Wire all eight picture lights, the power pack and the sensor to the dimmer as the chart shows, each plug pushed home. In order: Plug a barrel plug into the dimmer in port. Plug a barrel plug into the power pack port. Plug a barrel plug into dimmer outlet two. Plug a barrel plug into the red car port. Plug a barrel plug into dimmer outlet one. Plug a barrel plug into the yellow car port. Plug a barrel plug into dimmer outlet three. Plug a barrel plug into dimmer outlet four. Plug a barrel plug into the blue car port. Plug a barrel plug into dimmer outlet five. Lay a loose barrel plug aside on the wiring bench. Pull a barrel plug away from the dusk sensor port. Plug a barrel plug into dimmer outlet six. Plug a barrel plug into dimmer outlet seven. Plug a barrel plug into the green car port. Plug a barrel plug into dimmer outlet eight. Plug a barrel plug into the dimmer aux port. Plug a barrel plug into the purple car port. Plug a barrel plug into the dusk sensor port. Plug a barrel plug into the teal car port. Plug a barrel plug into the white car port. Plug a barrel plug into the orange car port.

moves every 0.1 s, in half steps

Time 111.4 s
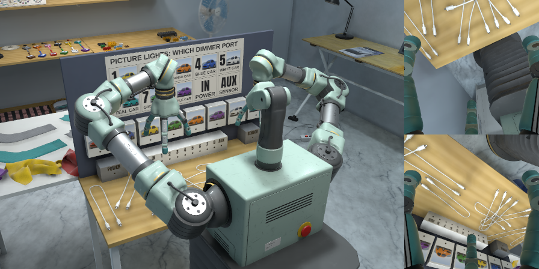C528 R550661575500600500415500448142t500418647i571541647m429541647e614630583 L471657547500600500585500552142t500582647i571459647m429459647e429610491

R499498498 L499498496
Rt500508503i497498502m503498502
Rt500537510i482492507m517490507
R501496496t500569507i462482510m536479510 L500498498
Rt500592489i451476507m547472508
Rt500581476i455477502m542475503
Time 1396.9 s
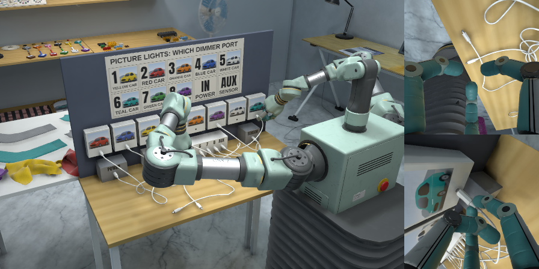C528 R566697671457577547526560424018t500529602i508506648m490507648e656623636 L479686543499600500439500579028t500522632i519489633m482489633e475638474

R499498504i490497495m513498495
R499498506
hold
R500498508
Rt500500501i497494497m503493497
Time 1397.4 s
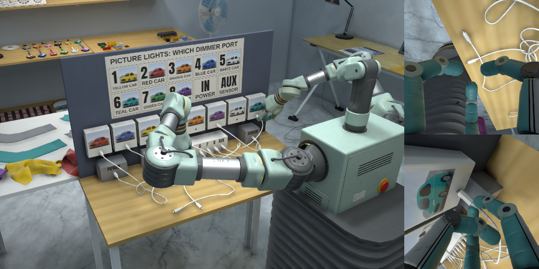C528 R566696672457578546526560424019t500529601i509508648m491508648e656623636 L480686543499600500439500579028t500522632i519489633m482489633e475638474

Ri496491495m505490496
Ri495488493m507486494
Ri492488492m510487492
Ri490489492m512488491
Rt500500499i488493494m513492492
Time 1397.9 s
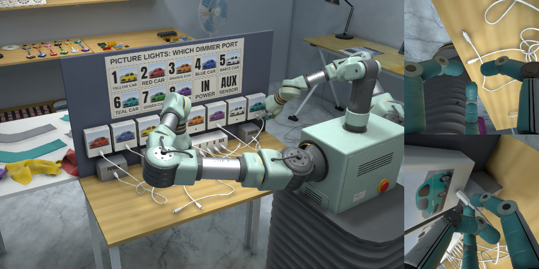C528 R566697671457578546527559424015t500529602i510500645m491500646e656623636 L480686543499600500439500579028t500522632i519489633m482489633e475638474

hold
hold
hold
R499498506
R498496508
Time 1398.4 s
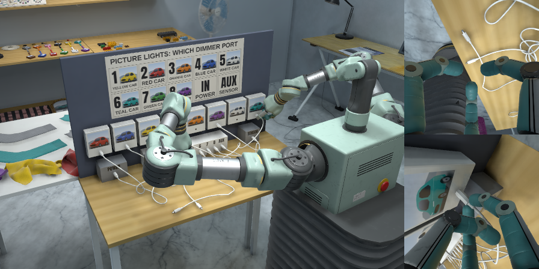C528 R566697672457578546526560424015t500529601i509499646m491499646e656623636 L480686543499600500439500579028t500522632i519489633m482489633e475638474

hold
R498496510
hold
R498496510t500500501i497506501m503506501
R498496510t500499500i496510501m504510501
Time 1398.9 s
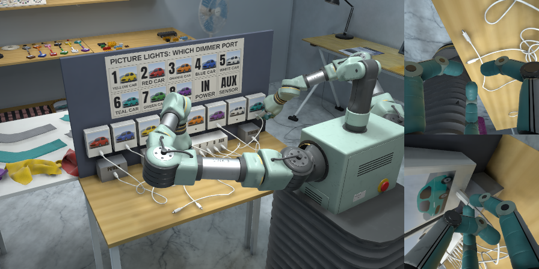C528 R566697672457578546526559424015t500528602i509501646m491501646e655624636 L480686543499600500439500579028t500522632i519489633m482489633e475638474

Rt500499499i494512501m506512501
Ri491509499m508508499
R501502502i489502497m510502497
Ri487494494m512494494
hold
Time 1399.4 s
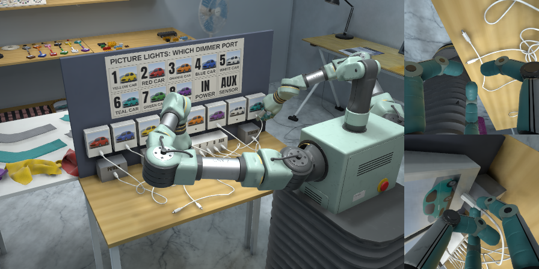C528 R565696674457577547526560424022t500528600i509511649m491511649e655623636 L479686543499600500439500579028t500522632i519489633m482489633e475638474

hold
Rt500501502i504503500m496503500
Ri507506501m493506501
Ri510508501m490509501
hold
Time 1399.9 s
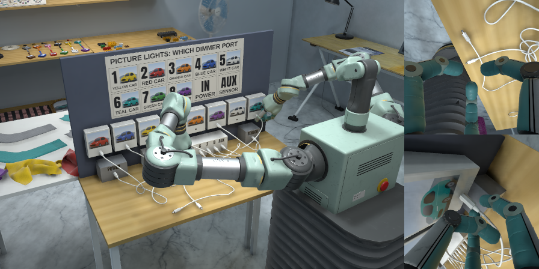C528 R565697674457578546526560424033t500528603i515515650m484515650e655624636 L479686543499600500439500579028t500522632i519489633m482489633e475638474

Rt500500499i503499499m498499499
Ri499495498m501494498
Ri498494498
Ri499496498m501496498
Rm501498499
Rt500500501
hold
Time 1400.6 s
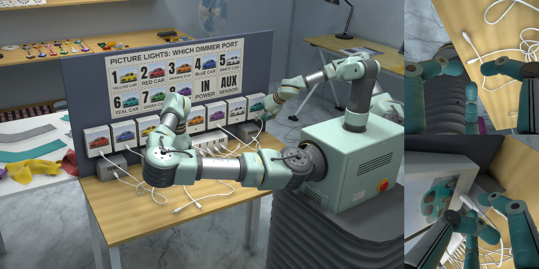C528 R565697674457577547526560424029t500529602i516510647m484510647e655624636 L479686543499600500439500579028t500522632i519489633m482489633e475638474

hold
R506498493
R509498490
R509498490
hold
R503498497
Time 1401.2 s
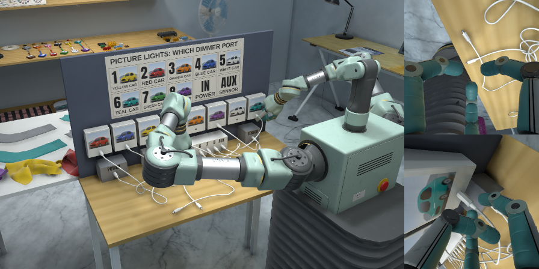C528 R566697672457577547526560424029t500529602i516510647m484510647e656624636 L480686543499600500439500579028t500522632i519489633m482489633e475638474

hold
hold
R503496497
R503494495e494494499
hold
hold
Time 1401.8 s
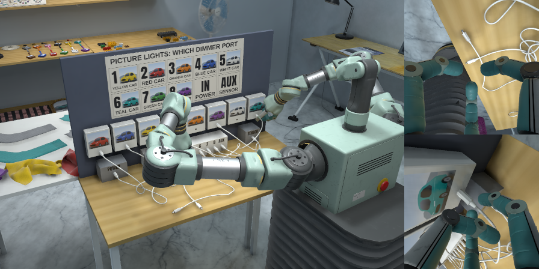C528 R566696672457577547526560424029t500529602i516510647m484510647e656623636 L480686543499600500439500579028t500522632i519489633m482489633e475638474

hold
hold
hold
Ri491494500m509494500
hold
hold
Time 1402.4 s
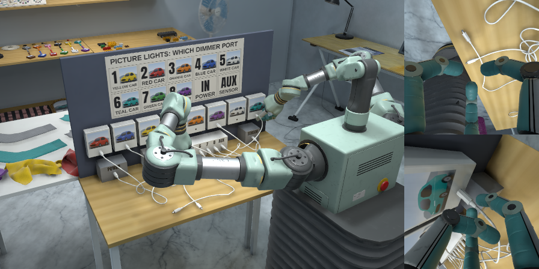C528 R566696672457577547526560424021t500529602i511507647m489507648e656622636 L479686543499600500439500579028t500522632i519489633m482489633e475638474

hold
Ri496497499m506497498
R502498500i493496497m508496496
Ri491496496m510495495
Rt500500499i489495495m512494493
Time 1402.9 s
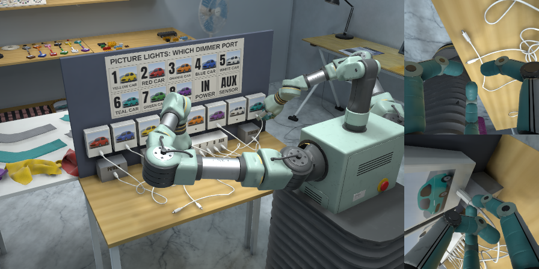C528 R566696672457578546526560424017t500528603i509504648m491504648e656622636 L480686543499600500439500579028t500522632i519489633m482489633e475638474

Ri488495493m513494492
Ri487496492m514495491
hold
hold
hold
hold
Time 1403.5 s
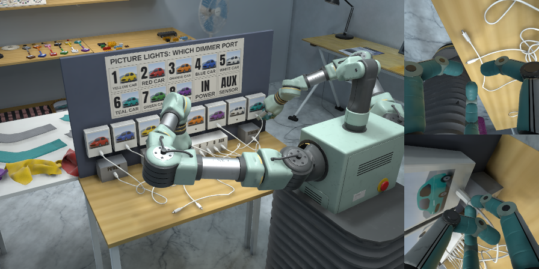C528 R566696672457578546526560424015t500528602i508503646m491503646e656623636 L479686543499600500439500579028t500522632i519489633m482489633e475638474

R501496504
hold
R499496506
R499496506
R498498508
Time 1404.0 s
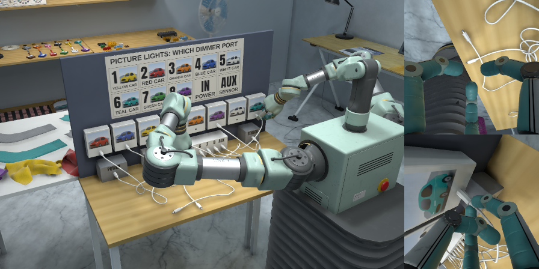C528 R566696672457578546526560424016t500529601i508504646m491504646e656623636 L480686543499600500439500579028t500522632i519489633m482489633e475638474

R500498508
R500498508
hold
Rt500500501i498499500m503499500
Ri496499500m504499500
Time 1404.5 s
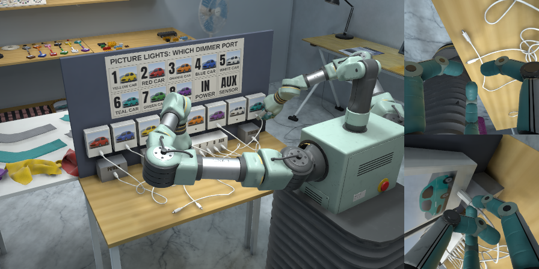C528 R566696672457578546526560424017t500528602i509505647m491505647e655623636 L480686543499600500439500579028t500522632i519489633m482489633e475638474

Ri495498500m506498500
Rt500500499i492496498m509496498
Ri490494496m511495496
Ri488493493m512494493
hold
R501498506
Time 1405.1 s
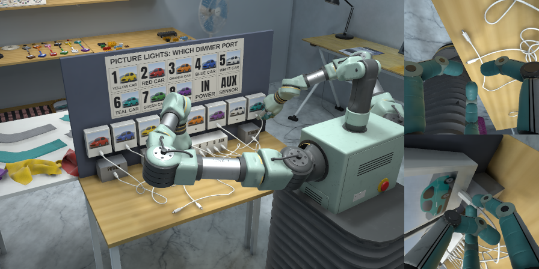C528 R566696672457578546526560424016t500529601i509504648m491504648e655623636 L480686543499600500439500579028t500522632i519489633m482489633e475638474

R501494506t500500501i497500498m502500498
R500492508i495500496m504500496
Ri494500495
Ri492497494m507498494
Ri491494494m510495494
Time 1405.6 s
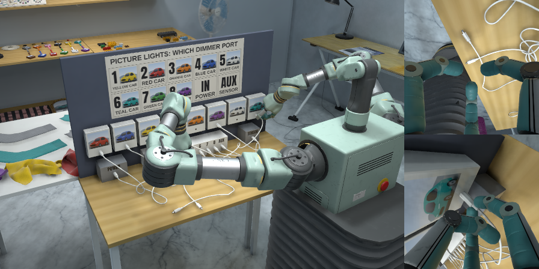C528 R566696673457578546526560424019t500528602i509507646m490507646e655623636 L479686543499600500439500579028t500522632i519489633m482489633e475638474

Rt500500499i489491494m512492494
hold
hold
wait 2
R503496503
R504496499
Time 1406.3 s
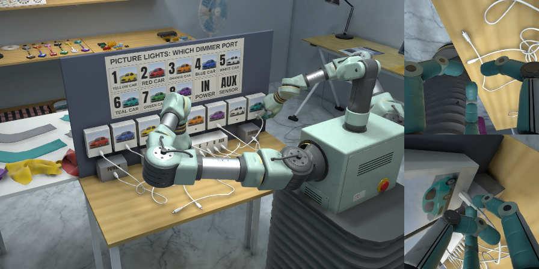C528 R566696673457578546527560424017t500529601i509504647m491504647e655623636 L480686543499600500439500579028t500522632i519489633m482489633e475638474

R507498496
R508498494
hold
R505496495
hold
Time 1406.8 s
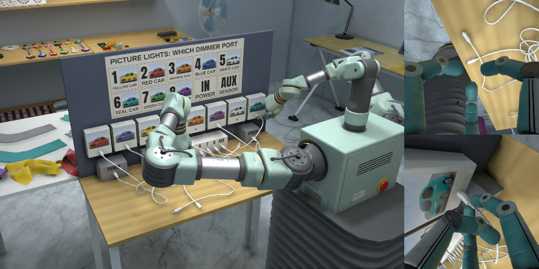C528 R566696672457577546526560424015t500528601i509501646m491501646e656623636 L479686543499600500439500579028t500522632i519489633m482489633e475638474

hold
hold
Ri509505499m491505499
Rt500500501
Ri509505499m491505499
Ri510507501m491507501
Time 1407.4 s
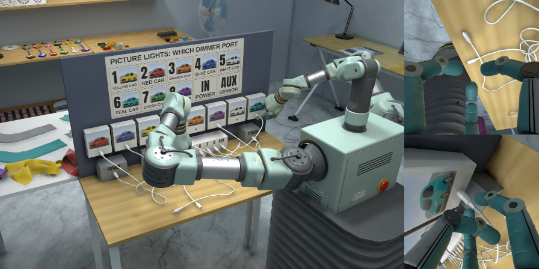C528 R567696672457577547526560424026t500529602i516505645m484505645e657622636 L480686543499600500439500579028t500522632i519489633m482489633e475638474

Ri504505501m496505501
Rm499504501
Rt500500499i498502501m502501501
Rm502501501
hold
hold
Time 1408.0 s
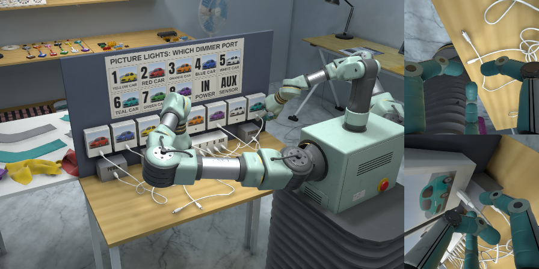C528 R566696672457577547526560424031t500529601i518510646m482511647e656622636 L480686543499600500439500579028t500522632i519489633m482489633e475638474

R507488496
R512476491t500500501
R518456484
R520446474500500502500
R518444451496496509500e538472486
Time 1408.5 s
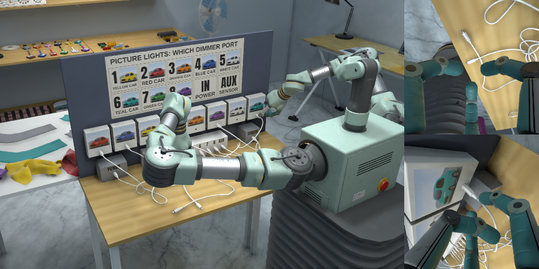C528 R569689669456577546526560424031t500529602i518510646m482511647e660619634 L479686543499600500439500579028t500522632i519489633m482489633e475638474

R509450424490490518500
R498462411485486527500
R489472413483484531500
R486482419483484531500e542532506
R485484423481484530500
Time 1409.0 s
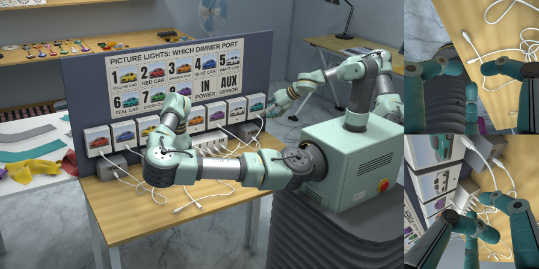C528 R567681650437570532522556420031t500529602i518510646m482511647e671620633 L480686543499600500439500579028t500522632i519489633m482489633e475638474

R488482425481484530500
R490480428479484530500
R493480431479484530500
R493480435477484530500e530542503
R494482439477484530500
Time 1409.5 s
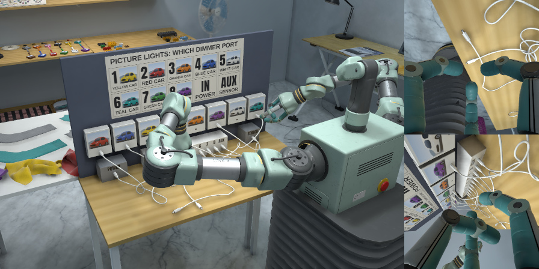C528 R564677634419558513520547414031t500529602i518510646m482511647e680629634 L480686543499600500439500579028t500522632i519489633m482489633e475638474

R493484443477484530500
R495488452478486524500
R498490465481490518500
R499494479489494512500
R500496490
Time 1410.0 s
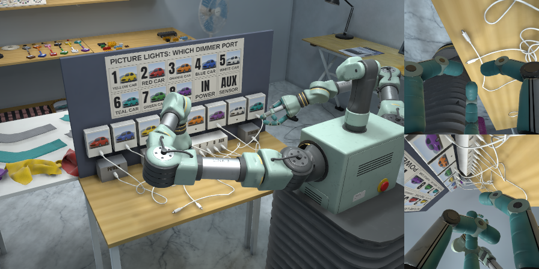C528 R563675625411546499521538410031t500529602i518510646m482511647e684637635 L480686543499600500439500579028t500522632i519489633m482489633e475639474

hold
hold
hold
L500518492500498500500
L497542487500496500500
L495568478500494500500
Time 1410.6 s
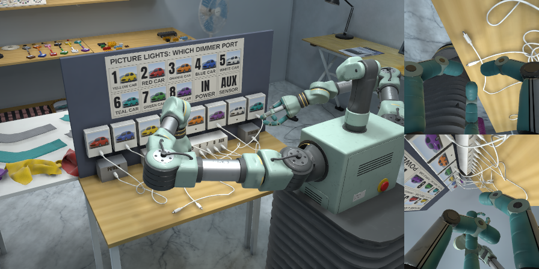C528 R563675625411545498521538410031t500529602i518510646m482511647e684638635 L479691542500600499438500578028t500522632i519489633m482489633e475640473

L493584476500492500500
L495594476500492500500
L497596479500494500500e502526482
L498596483
L499594487500496500500
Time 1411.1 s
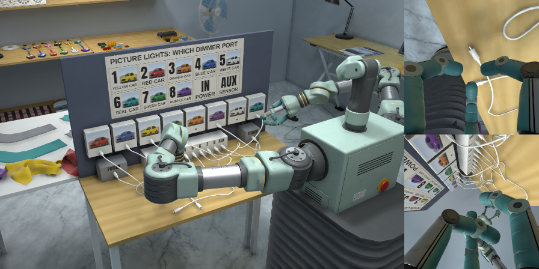C528 R563675625411545499521538410031t500529602i518510646m482511647e684638635 L478712537500600499434501575028t500522632i519489633m482489633e476647468

L500584492
L501568494
L500538498
L502516499
hold
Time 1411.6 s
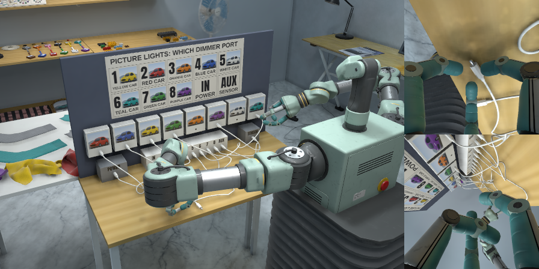C528 R563675625411545498521538410031t500529602i518510646m482511647e684638635 L477724537500600499433501575028t500522632i519489633m482489633e475651468

hold
hold
L503504503
L505512505
L505516505
L503514503502502500500
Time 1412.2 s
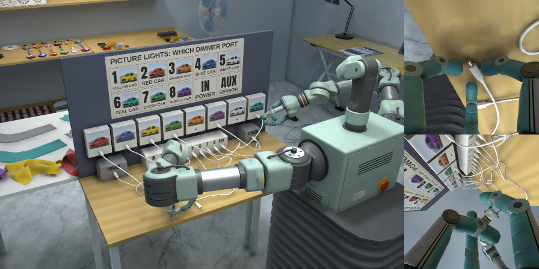C528 R563675625411545499521538410031t500529602i518510646m482511647e684638635 L478726537500600499433501575028t500522632i519489633m482489633e475651469

L502508500
L502504499
hold
hold
L502498499
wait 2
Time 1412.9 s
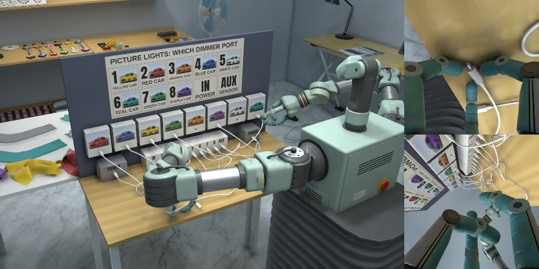C528 R563675625411545498521538410031t500529602i518510646m482511647e684638635 L478728537500600500434500575028t500522632i519489633m482489633e475652469

hold
L502498500
hold
hold
L502498499
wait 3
L502498499
hold
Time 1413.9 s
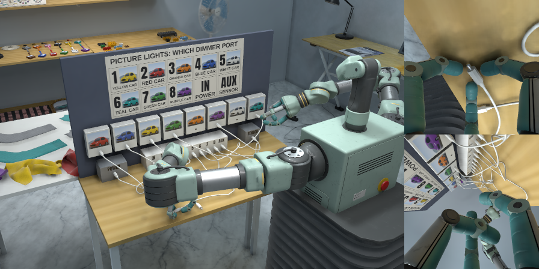C528 R563675625411545498521538410031t500529602i518510646m482511647e684638635 L478728537500600500434500575028t500522632i519489633m482489633e475652469

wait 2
L500498500
L500500500
hold
Lm499500500
Li500499500
hold
